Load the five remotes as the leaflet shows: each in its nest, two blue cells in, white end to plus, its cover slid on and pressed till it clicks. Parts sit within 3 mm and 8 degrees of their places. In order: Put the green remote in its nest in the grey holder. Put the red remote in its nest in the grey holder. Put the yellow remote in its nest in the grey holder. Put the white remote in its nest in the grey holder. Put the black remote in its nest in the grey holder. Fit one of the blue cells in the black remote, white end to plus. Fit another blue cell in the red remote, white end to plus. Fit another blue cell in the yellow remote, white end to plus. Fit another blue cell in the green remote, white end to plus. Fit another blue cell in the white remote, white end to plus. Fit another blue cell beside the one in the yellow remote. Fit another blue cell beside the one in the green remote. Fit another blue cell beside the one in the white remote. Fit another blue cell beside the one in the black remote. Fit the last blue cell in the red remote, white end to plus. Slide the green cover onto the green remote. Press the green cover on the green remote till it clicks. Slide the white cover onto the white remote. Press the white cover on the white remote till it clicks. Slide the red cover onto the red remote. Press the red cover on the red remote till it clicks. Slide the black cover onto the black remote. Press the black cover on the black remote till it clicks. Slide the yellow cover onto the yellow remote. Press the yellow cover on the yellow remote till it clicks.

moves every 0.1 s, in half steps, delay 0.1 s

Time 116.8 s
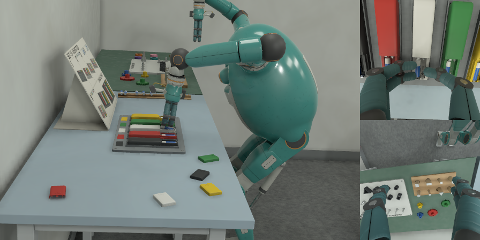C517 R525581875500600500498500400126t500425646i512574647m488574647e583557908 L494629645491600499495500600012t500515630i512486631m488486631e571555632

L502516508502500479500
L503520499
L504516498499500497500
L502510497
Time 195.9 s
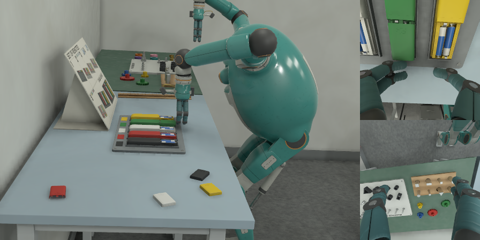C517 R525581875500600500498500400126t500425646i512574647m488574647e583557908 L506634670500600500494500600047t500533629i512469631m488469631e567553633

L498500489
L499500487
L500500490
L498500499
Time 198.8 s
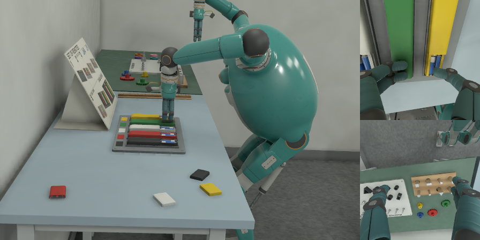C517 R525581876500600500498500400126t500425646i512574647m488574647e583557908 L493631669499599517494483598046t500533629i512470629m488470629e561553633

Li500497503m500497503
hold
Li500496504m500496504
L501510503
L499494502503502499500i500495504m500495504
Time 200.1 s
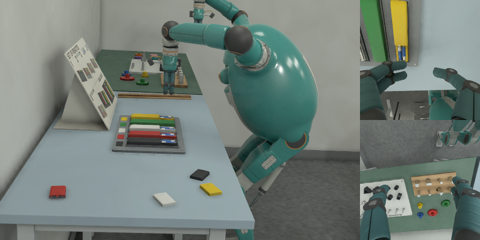C517 R525581875500600500498500400126t500425646i512574647m488574647e583557908 L493609698499600505495495600048t500533629i512468631m488468631e539550640

L502472586494500498500
L499480562496500499500
L499486540
L499492519
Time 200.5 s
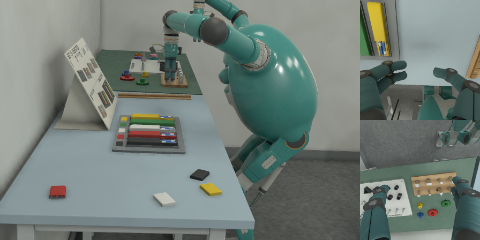C517 R525581876500600500498500400126t500425646i512574647m488574647e583557908 L493604713500600500495500600048t500533629i512468631m488468631e528547647

hold
hold
L500502500
hold
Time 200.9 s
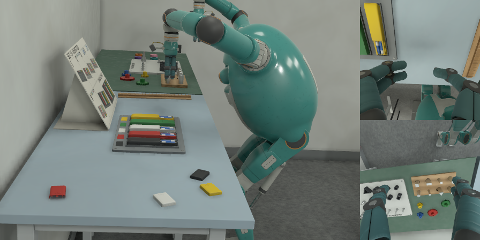C517 R525581875500600500498500400126t500425646i512574647m488574647e583557908 L493603716500600500495500600048t500533629i512468631m488468631e526547648

B500501500
B500503500
B499505500
B499507499
B499508499
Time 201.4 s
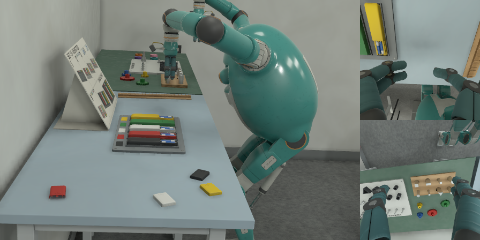C517 R525581874500600500498500400126t500425646i512574647m488574647e583557906 L493603714500600500495500600048t500533629i512468631m488468631e526547647

B499510499
B499512499
B498514499
B498516499
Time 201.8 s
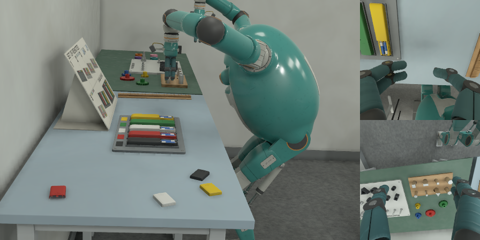C517 R526581870500600500498500400126t500425646i512574647m488574647e584557901 L493603710500600500495500600048t500533629i512468631m488468631e526547642

B498518499
B498519498
B498521498
B497523498
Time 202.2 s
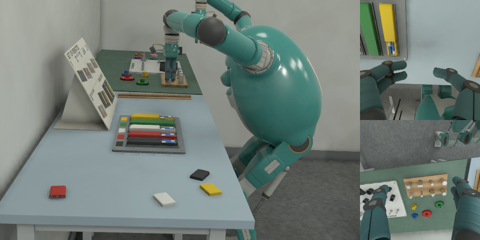C517 R527581862500600500497500400126t500425646i512574647m488574647e585557893 L494603703500600500496500600048t500533629i512468631m488468631e526547634

B497524498
B497526498
B497527498
B497529498
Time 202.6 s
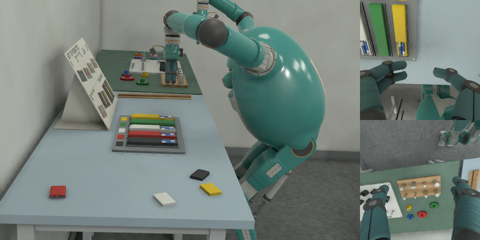C517 R529581852500600500497500400126t500425646i512574647m488574647e587557882 L495603692500600500496500600048t500533629i512468631m488468631e526547623

B497530498
B496531498
B496532497
B496533497
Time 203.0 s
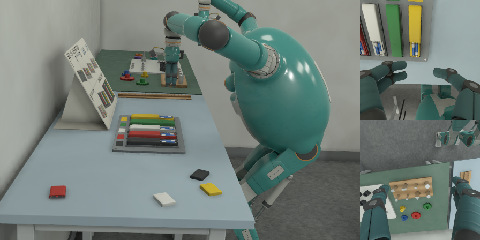C517 R530581840500600500496500400126t500425646i512574647m488574647e589557872 L495603681500600500497500600048t500533629i512468631m488468631e526547613

B496534497
B496535497
B496537497
B496537497
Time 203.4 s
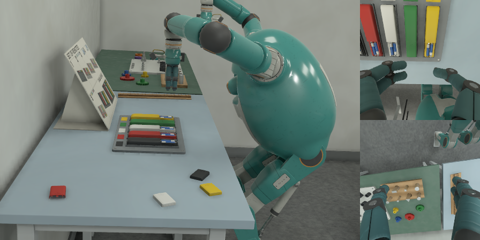C517 R533581824500600500495500400126t500425646i512574647m488574647e592557853 L496603665500600500498500600048t500533629i512468631m488468631e526547595

B496538497
B495539497
B495540497
B496540497
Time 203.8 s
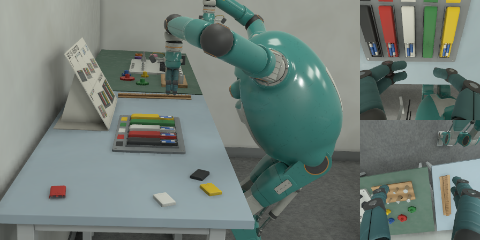C517 R535581808500600500494500400126t500425646i512574647m488574647e594557836 L497603649500600500499500600048t500533629i512468631m488468631e527547579

B496540497
B495540497
B495541497
B495541497
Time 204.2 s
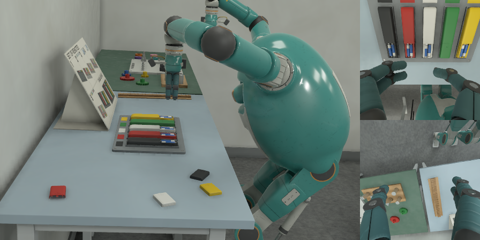C517 R537581791500600500493500400126t500425646i512574647m488574647e596557818 L497603633500600500500500600048t500533629i512468631m488468631e526547562

B495540497
B496540497
B496541496
B496540496
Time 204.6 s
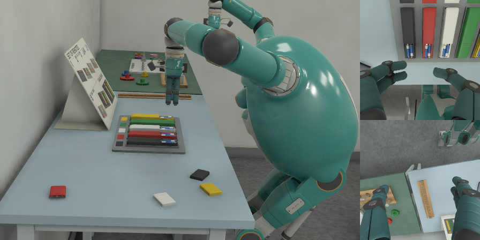C517 R538581775500600500493500400126t500425646i512574647m488574647e598557805 L497603618500600500500500600048t500533629i512468631m488468631e526547549

B495540497
B495540497
B495539497
B496538497
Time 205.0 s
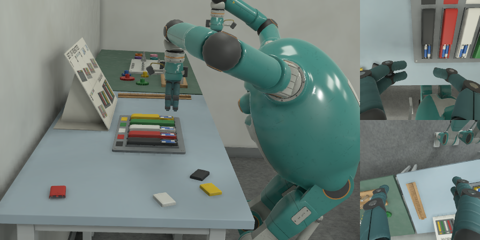C517 R541581756500600500491500400126t500425646i512574647m488574647e600557783 L498603599500600500502500600048t500533629i512468631m488468631e525547528

B496537497
B496537497
B496537497
B496535497
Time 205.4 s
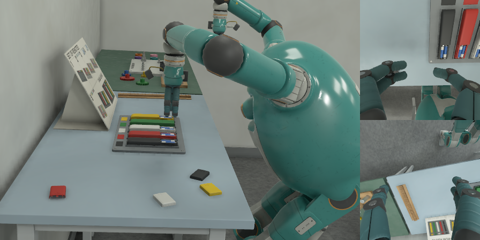C517 R542581740500600500491500400126t500425646i512574647m488574647e602557767 L497603584500600500502500600048t500533629i512468631m488468631e525547512

B496534498
B496533498
B496532497
B496530497
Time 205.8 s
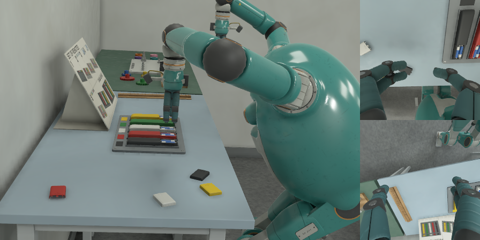C517 R543581726500600500490500401126t500425646i512574647m488574647e603557752 L497603570500600500503500600048t500533629i512468631m488468631e524547498

B497529498
B497528498
B497527498
B497525498
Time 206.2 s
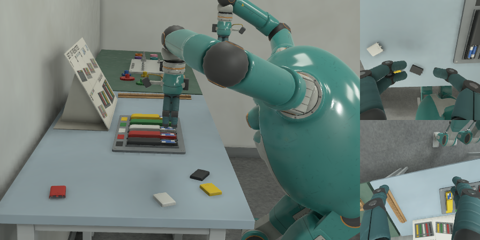C517 R544581714500600500489500401126t500425646i512574647m488574647e604557740 L497603558500600500504500600048t500533629i512468631m488468631e523547486

B497524498
B498522498
B498520498
B498518499
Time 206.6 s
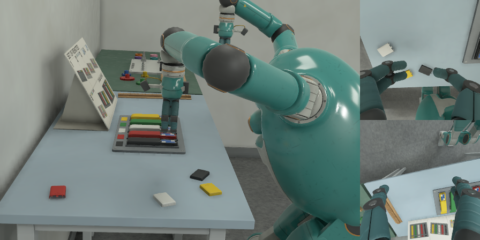C517 R545581705500600500489500401126t500425646i512574647m488574647e605557732 L497603549500600500504500600048t500533629i512468631m488468631e523547479

B498517499
B498515499
B498514499
B499512499
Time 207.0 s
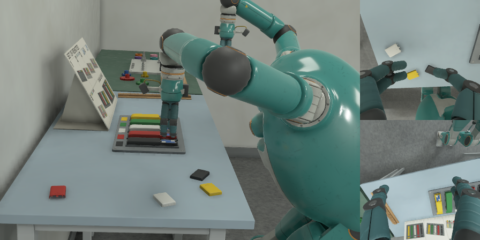C517 R545581697500600500488500401126t500425646i512574647m488574647e606557723 L497603541500600500505500600048t500533629i512468631m488468631e522547470

B499509499
B499507499
B499506499
B500504500
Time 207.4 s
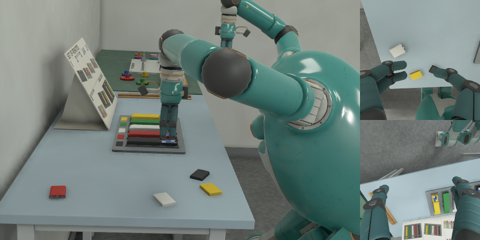C517 R545581693500600500488500401126t500425646i512574647m488574647e606557720 L497603538500600500505500600048t500533629i512468631m488468631e522547467

hold
hold
hold
hold
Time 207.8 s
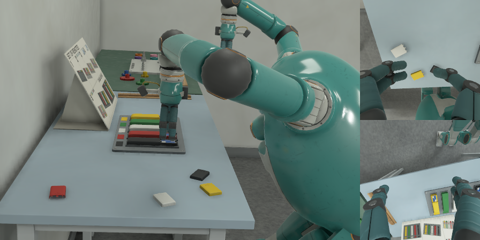C517 R545581693500600500488500401126t500425646i512574647m488574647e606557719 L496603537500600500505500600048t500533629i512468631m488468631e522547467

hold
hold
hold
L498514484500514500500
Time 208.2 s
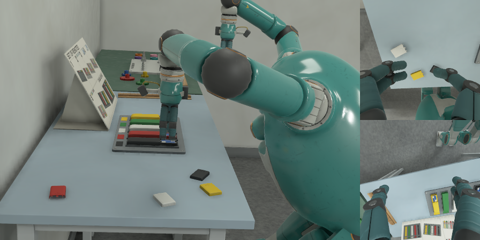C517 R545581692500600500488500401126t500425646i512574647m488574647e606557719 L497603537500600500505500600048t500533629i512468631m488468631e522547467

L499530466500534500500
L498544450500556500500
L497554440500576500500
L499560437500588500500
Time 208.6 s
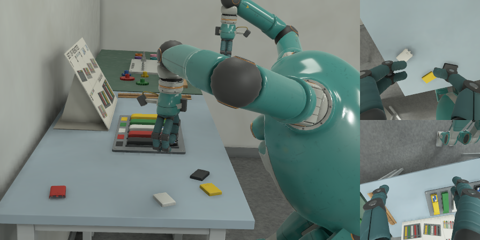C517 R545581692500600500488500401126t500425646i512574647m488574647e606557719 L496612527500600500543500590048t500533629i512468631m488468631e529551460

L500562440500588500500
L499564451500576500500
L499564466499562502500
L500552483499538502500
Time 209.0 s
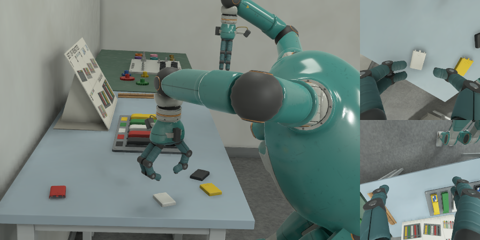C517 R545581692500600500488500401126t500425646i512574647m488574647e606557719 L496626516500600500585500553048t500533629i512468631m488468631e536555454

L499538494500516500500
L500520500
hold
hold
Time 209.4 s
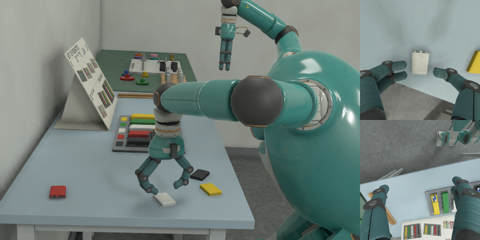C517 R545581692500600500488500401126t500425646i512574647m488574647e606557719 L496631516500600500589500546048t500533629i512468631m488468631e535556454

hold
L498514499
L497528501499502502500e494498501
L497530501
L498522499
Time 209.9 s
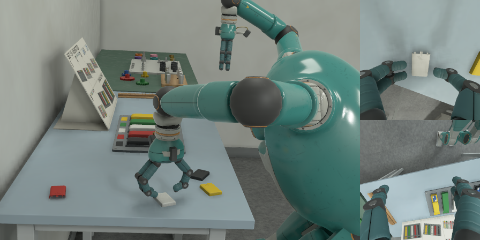C517 R545581692500600500488500401126t500425646i512574647m488574647e606557719 L496635516500600500589501546048t500533629i512468631m488468631e534556455

L501514498
hold
hold
hold
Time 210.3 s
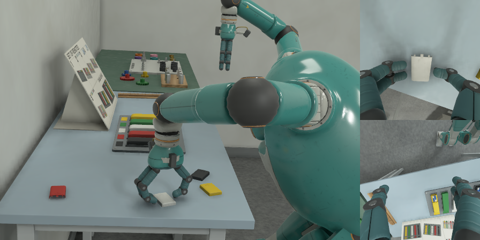C517 R545581692500600500488500401126t500425646i512574647m488574647e606557719 L496637516500600499589501546048t500533629i512468631m488468631e534557455

Lt500496500i500505500m500505500
hold
Lt500496500i500505500m500505500
Lt500494500i500505500m500505500
Li500505500m500505500
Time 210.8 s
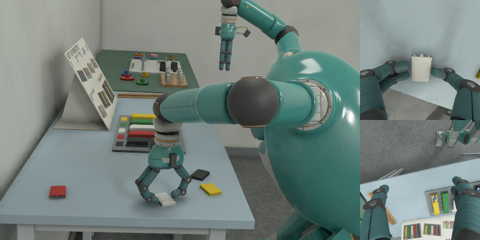C517 R545581692500600500488500401126t500425646i512574647m488574647e606557719 L496637516500600499589501546036t500528629i512474631m488474631e534557455

Li500505500m500505500
Lt500498500i500505500m500505500
Lt500501499i500501499m500501499
Lt500498498i500502498m500502498
hold
Lt500495499i500503500m500503500
